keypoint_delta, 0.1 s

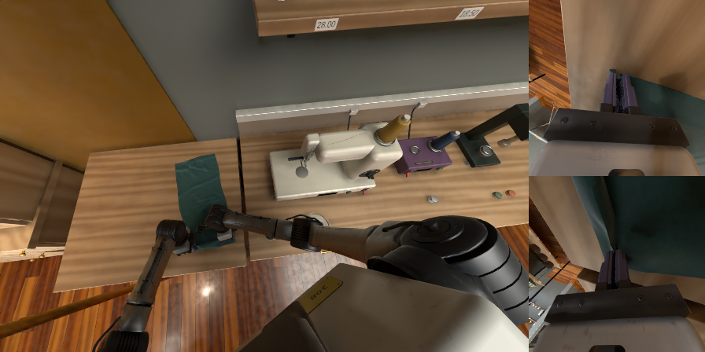R -157 831 34, 10 93 -36, -25 37 89, 2. L -322 831 -14, 10 93 -36, -25 38 89, 7. Base. Head -34 69. Camera 849, 0 93 36, 100 0 0

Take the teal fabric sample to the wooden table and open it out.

R505496480492513531490508542 L505496480492506533490516539
